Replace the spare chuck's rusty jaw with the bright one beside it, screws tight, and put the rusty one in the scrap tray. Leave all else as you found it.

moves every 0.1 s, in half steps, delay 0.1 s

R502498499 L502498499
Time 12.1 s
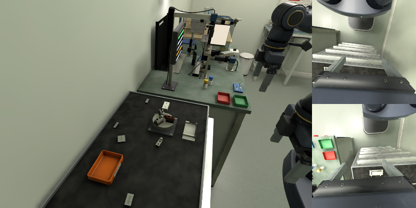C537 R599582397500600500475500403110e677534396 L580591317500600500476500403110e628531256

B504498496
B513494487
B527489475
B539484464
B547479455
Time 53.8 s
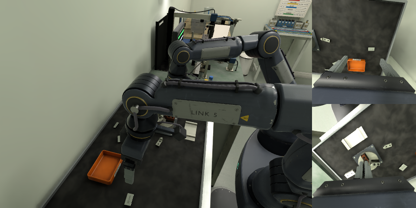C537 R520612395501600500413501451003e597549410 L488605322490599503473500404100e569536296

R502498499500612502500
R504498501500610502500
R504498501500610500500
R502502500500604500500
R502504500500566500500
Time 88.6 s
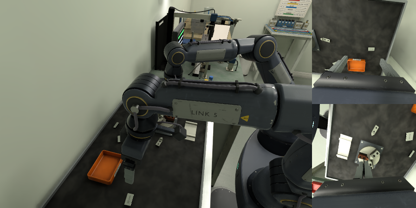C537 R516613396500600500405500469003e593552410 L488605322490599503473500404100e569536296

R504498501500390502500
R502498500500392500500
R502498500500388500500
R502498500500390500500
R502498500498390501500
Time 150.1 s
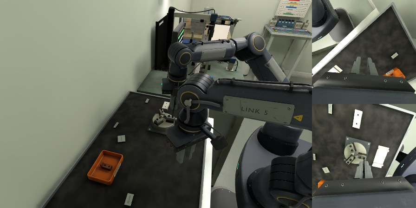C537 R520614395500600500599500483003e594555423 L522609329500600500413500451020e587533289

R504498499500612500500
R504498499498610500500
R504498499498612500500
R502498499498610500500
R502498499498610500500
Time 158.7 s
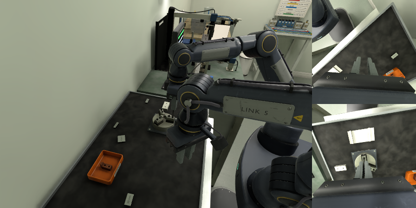C537 R520614395500600500449499414003e597550412 L522609329500600500413500451020e587533289

R502500500500614498500e500498484
R502500500500612500500
R504502501500610500500
R504502501502612500500
R502504500502612500500
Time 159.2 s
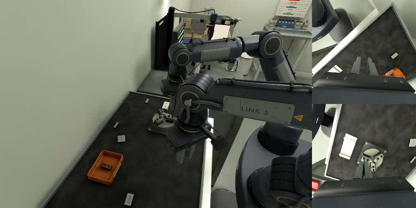C537 R520614395500600499400500499003e597548407 L522609329500600500413500451020e587533289

R502504500500612500500
R503504503500604500500
R504504501500568500500
hold
R504504501500504498500
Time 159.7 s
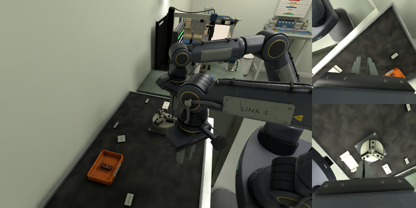C537 R520614395500600500430500572003e598547403 L522609329500600500413500451020e587533289

hold
hold
R504496501
R504490501500492500500
R504490501500454500500
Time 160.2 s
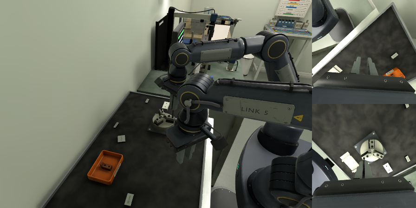C537 R520614395500600500430501572003e598548403 L522609329500600500413500451020e587533289

R504490501500412500500
R504496501500390500500
R502498500500388500500
R504500501500388500500
R504498501500390502500
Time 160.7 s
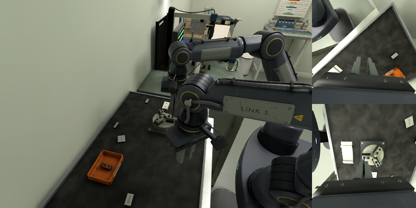C537 R520613395501600500400501497003e597549408 L522609329500600500413500451020e587533289

R504498499500390502500
R504498501500386500500
R504500501500388500500e493512527
R504500501500390500500
R504498501500390500500
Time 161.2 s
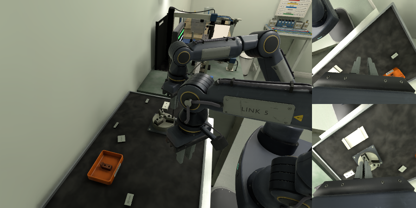C537 R520613395500600500450500413003e597550414 L522609329500600500413500451020e587533289

R502498500500388500500
R502498500500388500500
R504498501500386500500
R503498503500388500500
R501500502500390500500
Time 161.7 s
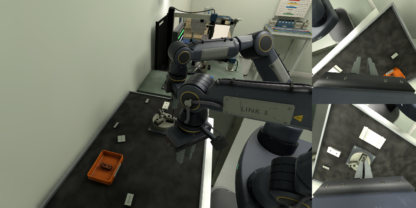C537 R520613395500600500548500412003e595553419 L522609329500600500413500451020e587533289

R502500500500388502500
R502498500500390502500
R504498501500390500500
R502500500500388500500e489518520
R502498500500388502500
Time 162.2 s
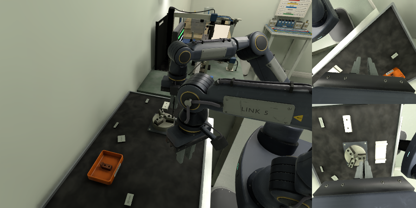C537 R520613395501600500600499495003e593556423 L522609329500600500413500451020e587533289

R502498500500388502500
R502500500502388500500
R502500500502390500500
R502498500500390500500
R504500499498396500500
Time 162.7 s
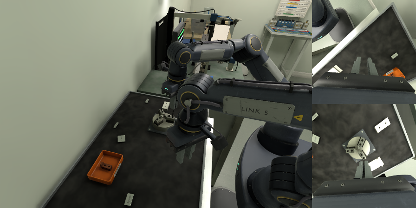C537 R520613395500600500556500583003e591560427 L522609329500600500413500451020e587533289

R504504499500434500500
R504508501500474500500
hold
hold
hold
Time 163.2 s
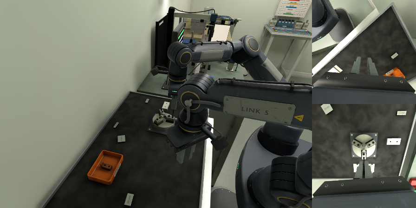C537 R520613395500600500519500598003e591561428 L522609329500600500413500451020e587533289

R502502500
R502498500
hold
hold
R502502500500500502500
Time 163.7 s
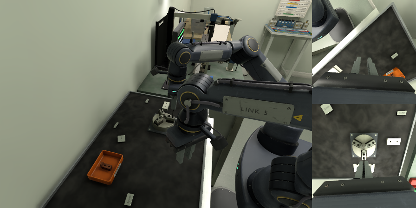C537 R520613395501600500519500598003e591561428 L522609329500600500413500451020e587533289

R502504500
hold
hold
hold
R504500501500544500500e500500498
R504500501500590500500
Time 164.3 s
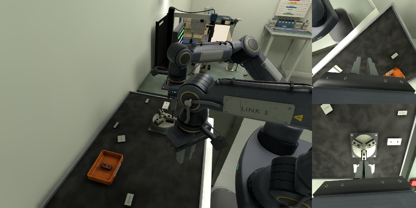C537 R520614395500600500522500597003e591561428 L522609329500600500413500451020e587533289

R504500501500610500500
R504500501500610500500
R504500501500610500500
R504500501500612498500
R504500501500612498500
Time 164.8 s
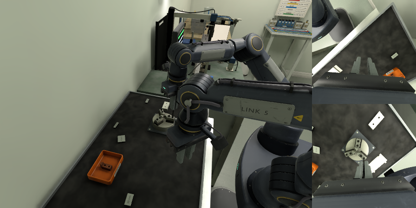C537 R520614395500600499594501534003e593557424 L522609329500600500413500451020e587533289

R504500501500612498500e503492488
R504500501500612500500
R504500501500612500500
R504500501502612500500
R504500501500612500500
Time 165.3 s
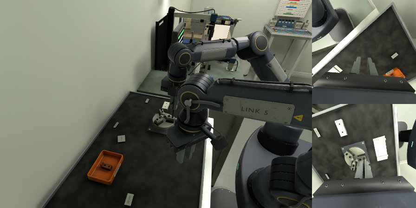C537 R520614395500600499578500438003e595553420 L522609329500600500413500451020e587533289

R504500501500610500500
R502500500500614498500
R502500500500612498500
R502500500500612500500
R504500501500610502500
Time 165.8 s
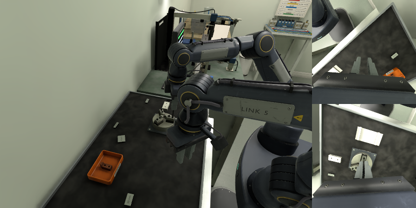C537 R520614395501600500487500401003e596551415 L522609329500600500413500451020e587533289

R502500500500610500500
R502500500500612500500e500496484
R502500500502612500500
R502500500502610500500
R502502500500610500500
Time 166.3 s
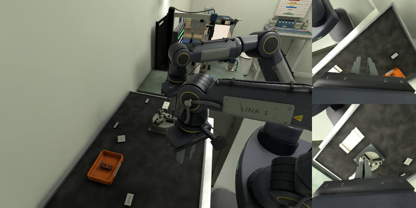C537 R520614395500600500409500458003e597549409 L522609329500600500413500451020e587533289

R502502500500612500500
R502504500500612500500
R502504500500612500500
R502504500500604500500
R502504500502570500500
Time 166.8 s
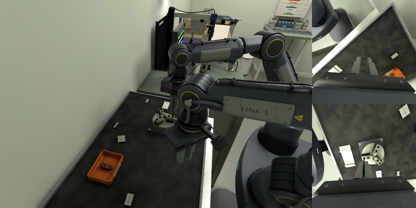C537 R520614395501600499416501555004e597548403 L522609329500600500413500451020e587533289

hold
hold
hold
R502502500500456502500
R502500500500418502500
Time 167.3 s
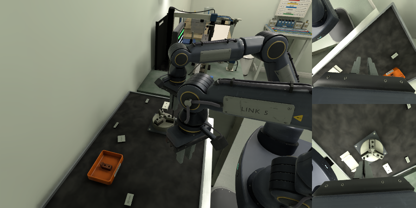C537 R520614395501600500427501568005e597548403 L522609329500600500413500451020e587533289

R502500500500436502500
hold
R504492501
R502484500500490502500
R502484500500454500500
